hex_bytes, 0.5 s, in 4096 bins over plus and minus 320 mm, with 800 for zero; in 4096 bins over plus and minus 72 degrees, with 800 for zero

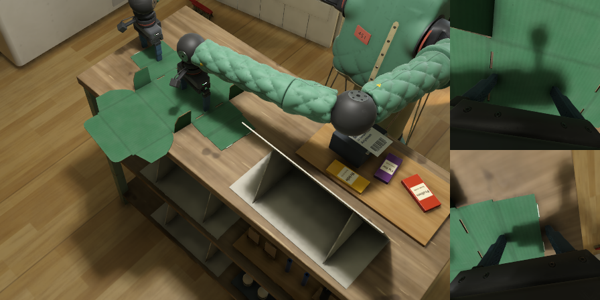R -250 1204 1286, 3 100 -4, -63 4 78, 81. L -91 1203 1073, 0 100 0, -63 0 77, 110. Camera 1218, 0 81 58, 100 -1 0

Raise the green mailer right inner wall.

8077CE7D18008007FF4628037FC8028008007FF008
